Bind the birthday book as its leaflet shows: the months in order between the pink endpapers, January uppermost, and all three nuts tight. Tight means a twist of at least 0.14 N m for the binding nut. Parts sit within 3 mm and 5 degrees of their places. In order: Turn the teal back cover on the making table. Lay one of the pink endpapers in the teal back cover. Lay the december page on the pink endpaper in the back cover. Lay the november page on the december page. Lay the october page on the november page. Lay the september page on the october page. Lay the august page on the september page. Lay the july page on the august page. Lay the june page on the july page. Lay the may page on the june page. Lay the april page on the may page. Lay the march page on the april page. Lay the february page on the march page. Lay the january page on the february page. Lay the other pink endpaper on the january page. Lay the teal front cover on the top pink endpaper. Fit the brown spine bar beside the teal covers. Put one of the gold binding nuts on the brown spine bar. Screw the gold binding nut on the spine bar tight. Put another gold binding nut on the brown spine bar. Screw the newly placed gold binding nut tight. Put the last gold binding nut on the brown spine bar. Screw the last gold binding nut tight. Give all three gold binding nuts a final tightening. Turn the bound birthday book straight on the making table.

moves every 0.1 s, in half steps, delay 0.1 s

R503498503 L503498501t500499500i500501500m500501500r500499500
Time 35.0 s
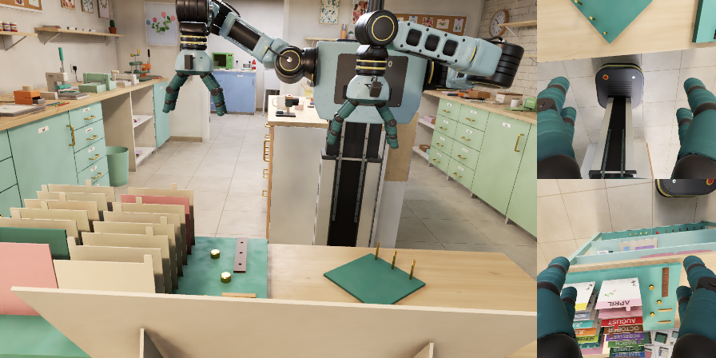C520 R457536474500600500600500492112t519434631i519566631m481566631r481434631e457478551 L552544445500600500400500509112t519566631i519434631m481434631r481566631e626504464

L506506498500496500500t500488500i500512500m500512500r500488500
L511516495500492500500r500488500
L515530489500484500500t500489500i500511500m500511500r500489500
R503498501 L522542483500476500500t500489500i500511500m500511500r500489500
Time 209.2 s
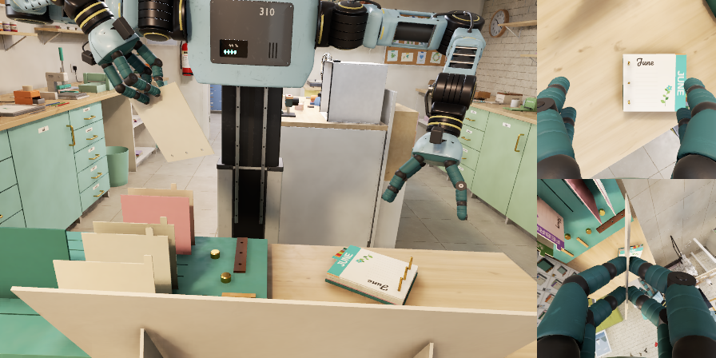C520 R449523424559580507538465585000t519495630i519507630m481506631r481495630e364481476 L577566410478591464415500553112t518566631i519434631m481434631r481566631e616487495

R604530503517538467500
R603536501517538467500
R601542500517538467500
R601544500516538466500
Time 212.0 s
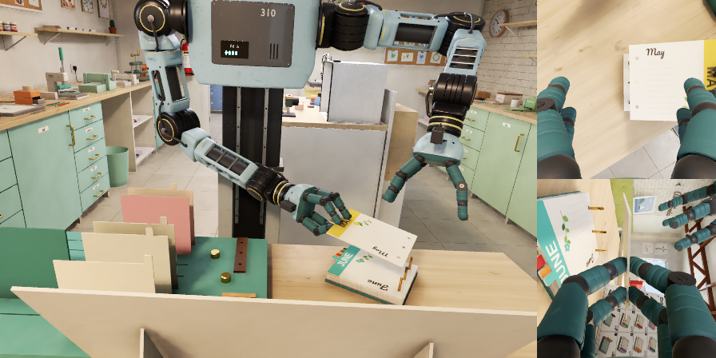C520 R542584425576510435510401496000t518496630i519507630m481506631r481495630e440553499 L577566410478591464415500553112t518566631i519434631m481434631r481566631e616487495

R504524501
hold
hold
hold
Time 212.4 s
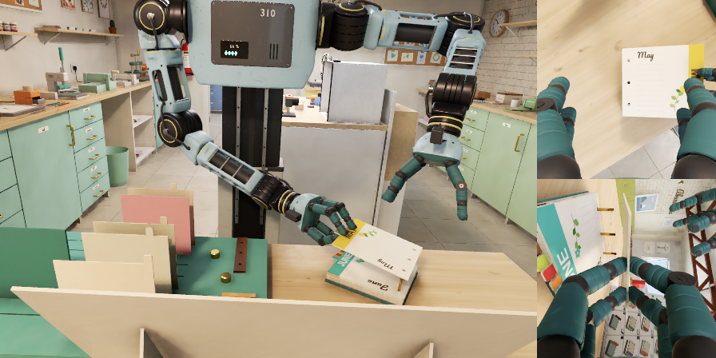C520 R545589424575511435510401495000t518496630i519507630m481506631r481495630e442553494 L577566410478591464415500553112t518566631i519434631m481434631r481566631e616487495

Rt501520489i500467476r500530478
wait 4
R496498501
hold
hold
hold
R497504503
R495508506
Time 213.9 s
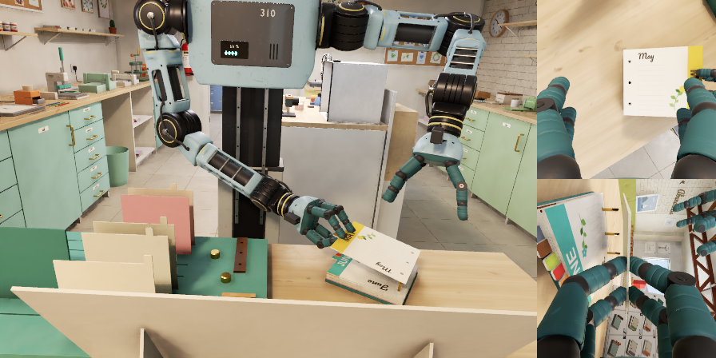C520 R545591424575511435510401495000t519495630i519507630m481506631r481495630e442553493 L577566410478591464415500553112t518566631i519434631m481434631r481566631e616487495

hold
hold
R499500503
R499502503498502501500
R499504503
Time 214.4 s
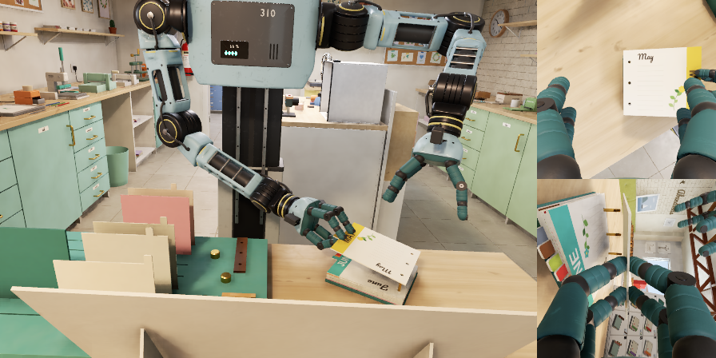C520 R545592424575511435510401495000t519495630i519507630m481506631r481495630e442553492 L577566410478591464415500553112t518566631i519434631m481434631r481566631e616487495

R498504501
R498504501
R498506501
R499510503
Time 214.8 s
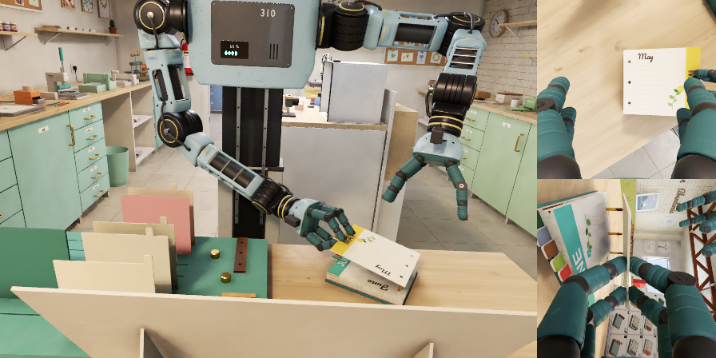C520 R545593424574511434511401495000t519495630i519507630m481506631r481495630e442553492 L577566410478591464415500553112t518566631i519434631m481434631r481566631e616487495

R499510503
R497512503
R497512503
hold
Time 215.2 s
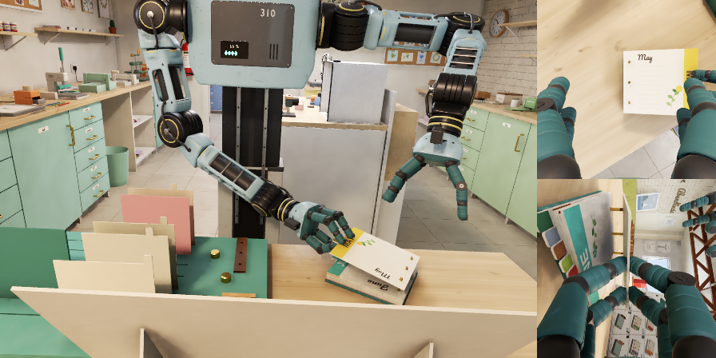C520 R545595424574511434511401495000t519495630i519506630m481506631r481495630e443553491 L577566410478591464415500553112t518566631i519434631m481434631r481566631e616487495

R499504503
hold
hold
hold
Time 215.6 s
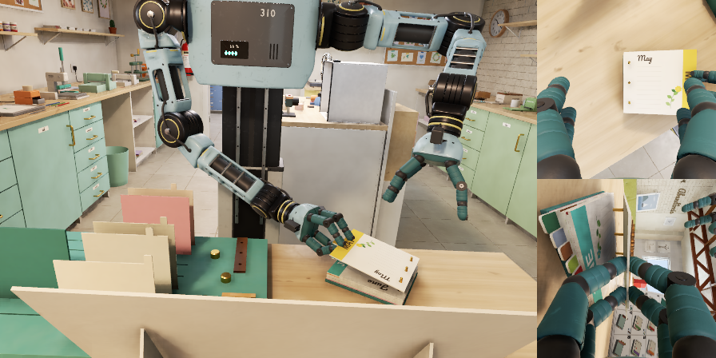C520 R545596424574511434511401495000t519495630i519506630m481506631r481495630e443552490 L577566410478591464415500553112t518566631i519434631m481434631r481566631e616487495

Rt500510495i500482489m500482490r500517490
Rt500501500i500500499m500500501r500499500
Rt500498500i500502500m500502500r500498500
Rt500496500i500503500m500504500r500496500
Rt500492500i500506500m500507499r500494500
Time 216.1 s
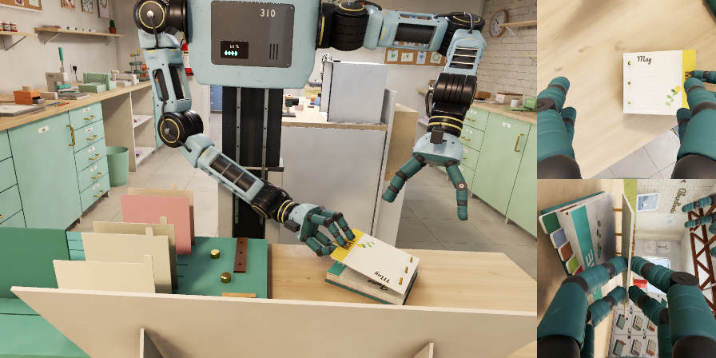C520 R545596424574511434511401495000t519494631i519510631m481508632r481492630e443552490 L577566410478591464415500553112t518566631i519434631m481434631r481566631e616487495

Rt500491500i500506500m500507499r500493500
Rt500495500i500503500m500504500r500496501
Rr500498501
R495498504
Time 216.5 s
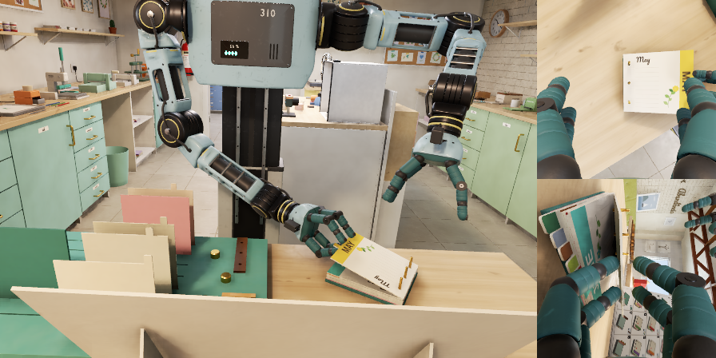C520 R545596424574511434511401495013t519485631i519514631m481514631r481486631e443552490 L577566410478591464415500553112t518566631i519434631m481434631r481566631e616487495

R491498505
R486498509
R479498513
R471498520
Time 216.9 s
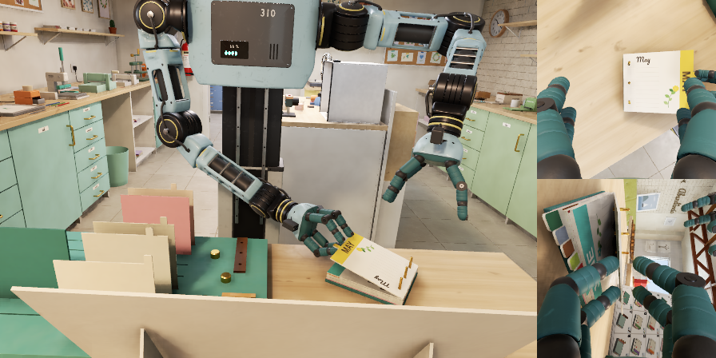C520 R544596425574511434511401495013t519485631i519514631m481514631r481486631e442553491 L577566410478591464415500553112t518566631i519434631m481434631r481566631e616487495

R463498524
R456490526498498501500
R447482525497494503500
R450478522495492506500
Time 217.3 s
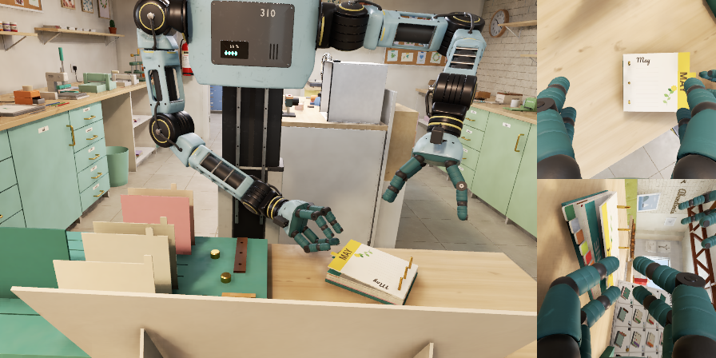C520 R538595428575512434512401495013t519485631i519514631m481514631r481486631e436554494 L577566410478591464415500553112t518566631i519434631m481434631r481566631e616487495

R467484515
hold
hold
hold
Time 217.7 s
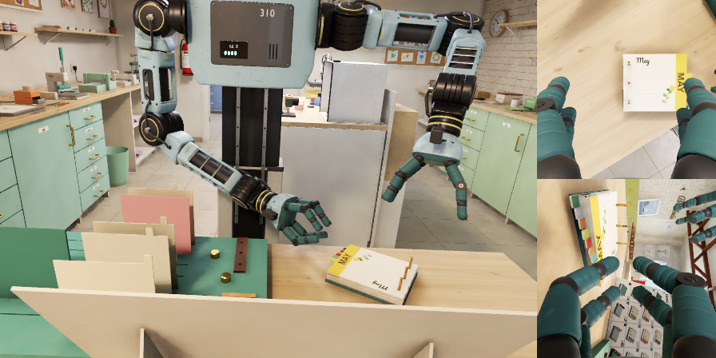C520 R533593430576513437514401497012t519485631i519514631m481514631r481486631e429554498 L577566410478591464415500553112t518566631i519434631m481434631r481566631e616487495

hold
R479474498494490508500
R461446495491478518500
R445422492485470526500
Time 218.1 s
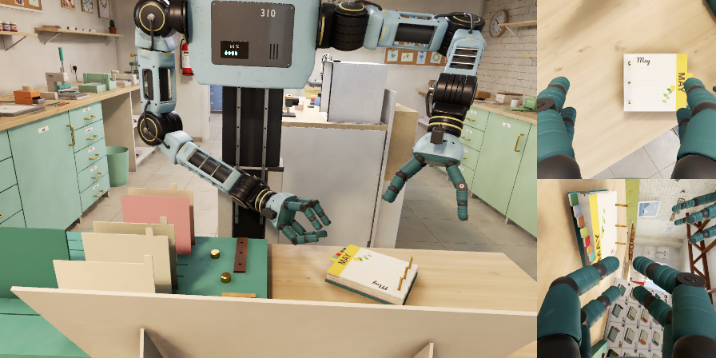C520 R532592430577513437515401498012t519485631i519514631m481514631r481486631e427554498 L577566410478591464415500553112t518566631i519434631m481434631r481566631e616487495

R441410491484466528500
R441408491482466529500e419484483
R443408491482466529500
R443408491484466528500
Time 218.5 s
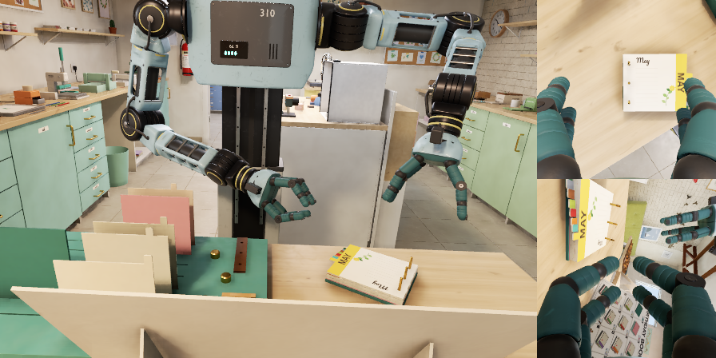C520 R522577429585522452531406512012t519485631i519514631m481514631r481486631e415552499 L577566410478591464415500553112t518566631i519434631m481434631r481566631e616487495

R443410493484464528500
R441410493484464528500
R441412493482464529500
R441418493482464529500
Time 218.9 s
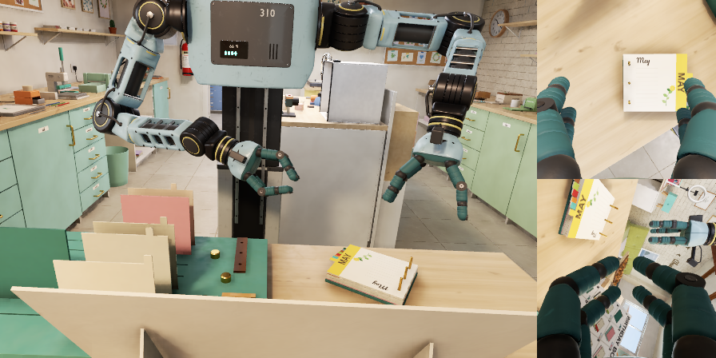C520 R513563428588533467542414528012t519485631i519514631m481514631r481486631e402548490 L577566410478591464415500553112t518566631i519434631m481434631r481566631e616487495

R442426495484464528500e431434415
R440436496484464528500
R439446498484464530500
R439458498484464530500
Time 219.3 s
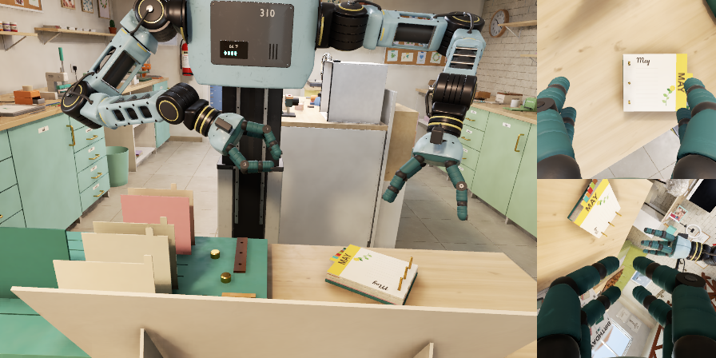C520 R503552427587545480549425545012t519485631i519514631m481514631r481486631e390538477 L577566410478591464415500553112t518566631i519434631m481434631r481566631e616487496

R438468503484464530500
R438476503484464530500
R436484503484464528500
R434490502484464528500
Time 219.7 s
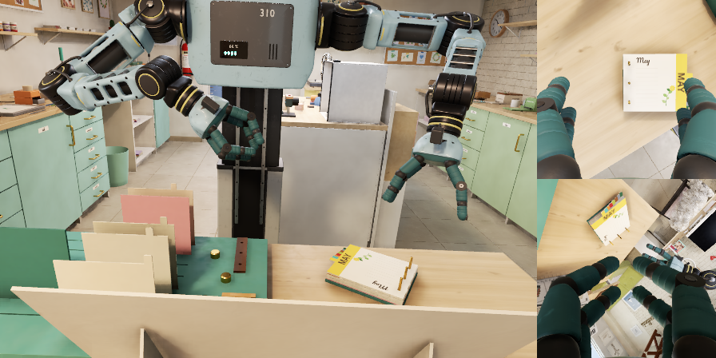C520 R493547427581558492550439561012t519485631i519514631m481514631r481486631e383528469 L577566410478591464415500553112t518566631i519434631m481434631r481566631e616487496

R431496501484464530500
R432500502484464530500
R432500504484464530500
R433500506484464530500
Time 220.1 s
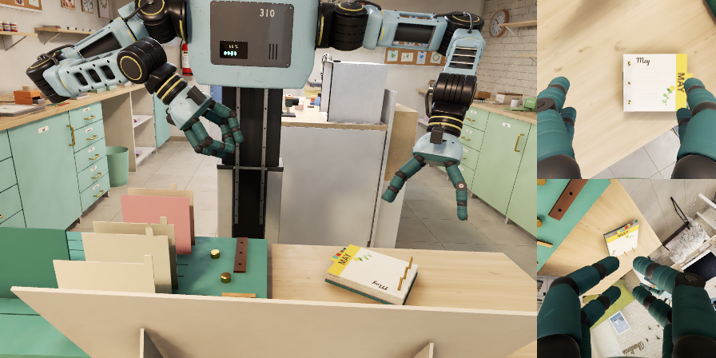C520 R481547427571571502545453576012t519485631i519514631m481514631r481486631e379521467 L577566410478591464415500553112t518566631i519434631m481434631r481566631e616487496

R434500504484464530500
R434502504484466530500
R435502501484466530500
R434502504484466530500
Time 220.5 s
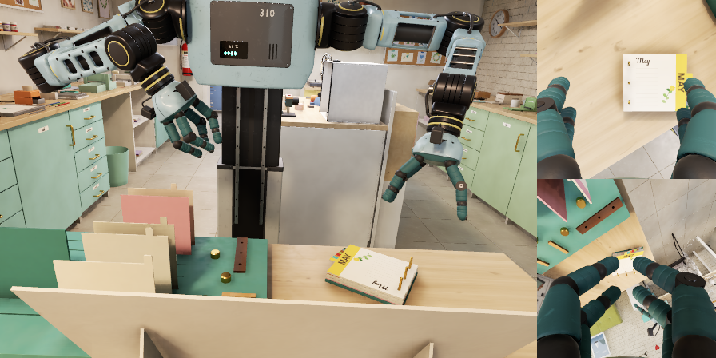C520 R470547428557582507535468588012t519485631i519514631m481514631r481486631e376516466 L577566410478591464415500553112t518566631i519434631m481434631r481566631e616487496

R434502504484464530500
R433506506485464532500
R432512504482466531500
R434526504484468530500
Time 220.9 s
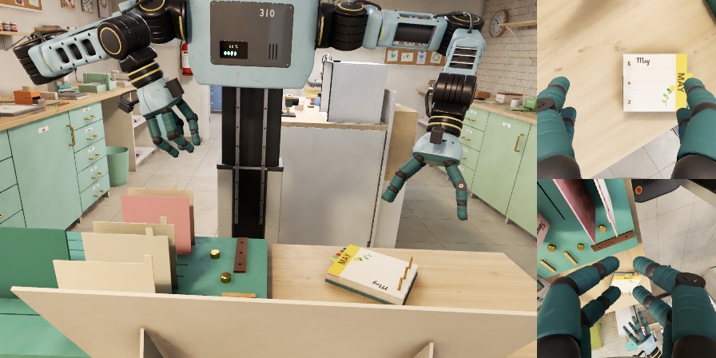C520 R459548428541591509521481596012t519485631i519514631m481514631r481486631e374512465 L577566410478591464415500553112t518566631i519434631m481434631r481566631e616487496

R440540502486470528500
R446552502487472525500
R453556502488476523500
R463550501491480518500
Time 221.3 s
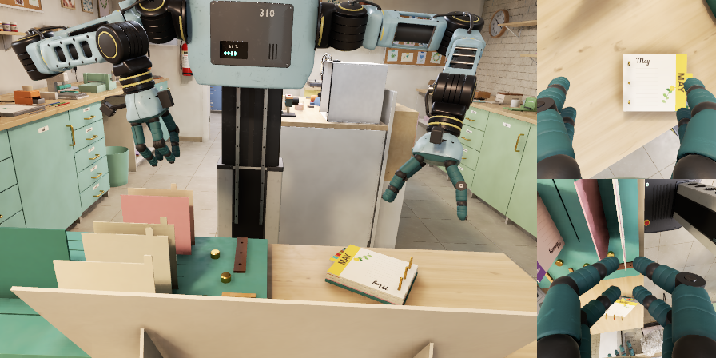C520 R449555428525597506506492599012t519485631i519514631m481514631r481486631e372509467 L577566410478591464415500553112t518566631i519434631m481434631r481566631e616487496

R471538501492486513500
R482524502
R490510503497496505500
hold
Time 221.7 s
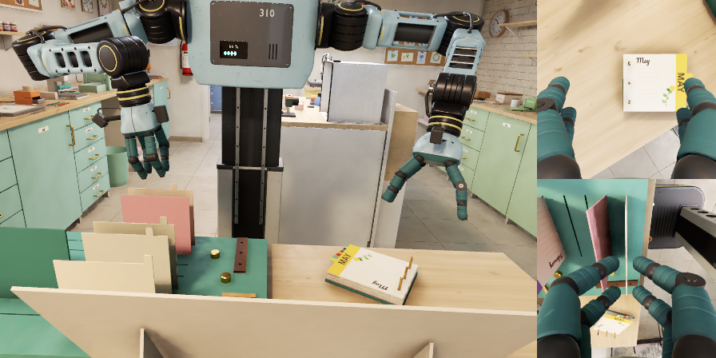C520 R444561428518598504499496600012t519485631i519514631m481514631r481486631e372510469 L577566410478591464415500553112t518566631i519434631m481434631r481566631e616487496

R499500503
hold
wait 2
R499506503
R499512504
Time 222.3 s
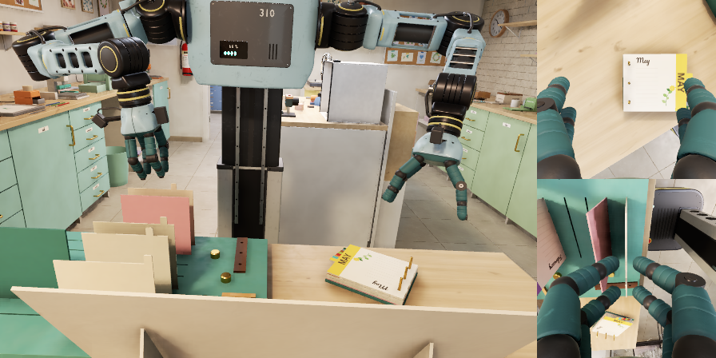C520 R444561428517598504498496600012t519485631i519514631m481514631r481486631e372510469 L577566410478591464415500553112t518566631i519434631m481434631r481566631e616487496

R498522507
R498526507
R498532507
R498536507
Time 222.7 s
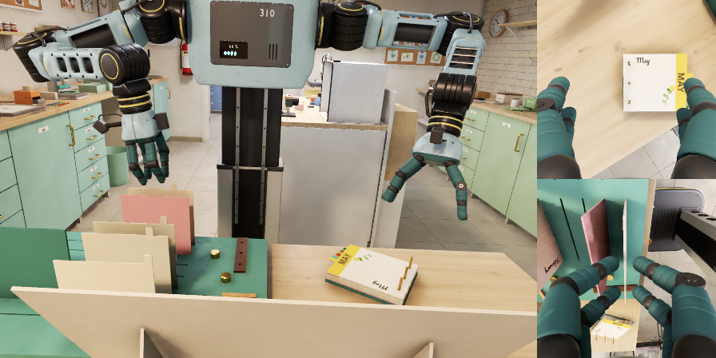C520 R444564428517598504498496600012t519485631i519514631m481514631r481486631e372510470 L577566410478591464415500553112t518566631i519434631m481434631r481566631e616487496

R497536505
R497532505
R499526503
R499518503
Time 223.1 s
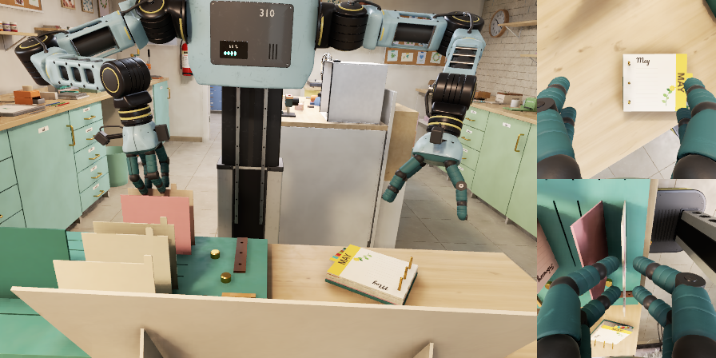C520 R443571429517598504498496600012t519485631i519514631m481514631r481486631e372512471 L577566410478591464415500553112t518566631i519434631m481434631r481566631e616487496

R499510503
hold
hold
hold
Rt500504500i500496500m500495500r500505500
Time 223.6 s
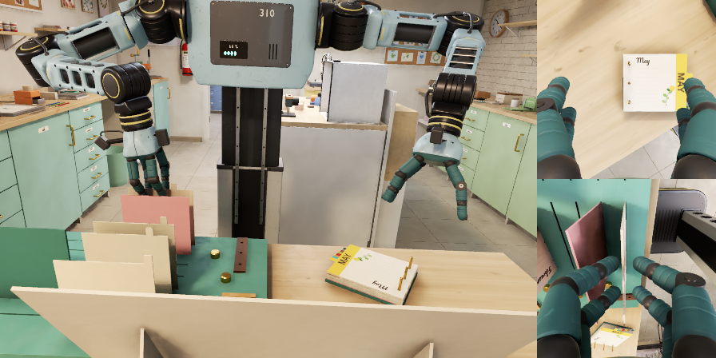C520 R443573429517598504498496600012t519485631i519514631m481514631r481486631e372513471 L577566410478591464415500553112t518566631i519434631m481434631r481566631e616487496

hold
Rt500504501m500495500r500505500
Rt500504501i500496501m500495500r500505500
Rt500505500i500496501m500495500r500505500
